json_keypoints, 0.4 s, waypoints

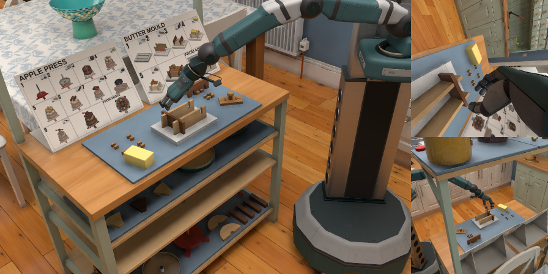R 223 -781 141, -40 -40 -82, 79 -60 -9, 30, tips 15 24 124, 21 69 126, 4 69 125. Base. Camera 1541 -466 961, -80 -12 -59, -12 99 -4
{"arm": {"points": [270.4, -732.4, 239.6, 202.9, -765.8, 143.0, 242.2, -795.7, 138.6], "thumb": [14.7, 24.5, 124.1], "index": [21.2, 69.1, 125.7], "middle": [3.7, 68.9, 125.3]}, "base": [0.0, 0.0, 0.000]}

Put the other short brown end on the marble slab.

{"arm": {"points": [124.0, -729.0, 236.1, 54.0, -750.3, 137.8, 85.7, -788.8, 136.2], "thumb": [14.8, 24.3, 123.9], "index": [21.2, 69.9, 125.0], "middle": [3.7, 69.1, 125.4]}}
